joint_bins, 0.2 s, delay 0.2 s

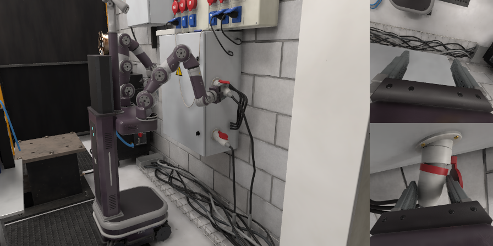R joints 38 31 0 131 -57 -89 104, 549 -311 1003, 94 33 12, -11 -4 99, 64. L joints 9 0 -12 149 1 40 -10, 316 216 900, 2 0 -100, 0 100 0, 94. Torso joints 559. Camera -475 -1574 1271, 49 83 -28, 86 -51 -2

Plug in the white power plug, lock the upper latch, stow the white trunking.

126 132 130 128 133 125 141 147 128 128 128 128 128 128 128 255 128
